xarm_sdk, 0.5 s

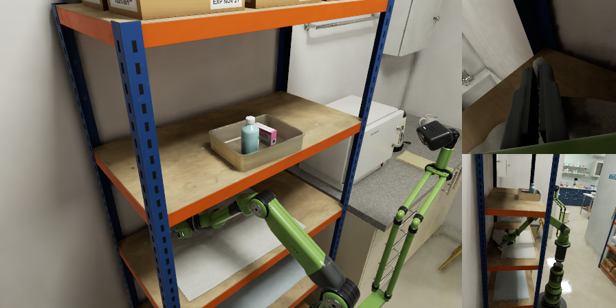R 626 255 1028, 62 76 -21, 77 -64 -2, 4. Camera -253 595 1875, 67 -54 -50, -63 -78 -1
arm.set_servo_cartesian([625.6, 254.7, 1028.0, -174.4, -78.0, 44.8])
arm.set_gripper_position(36)

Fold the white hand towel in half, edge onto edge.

arm.set_servo_cartesian([535.5, 222.7, 1044.3, -223.5, -75.1, 85.0])
arm.set_gripper_position(34)
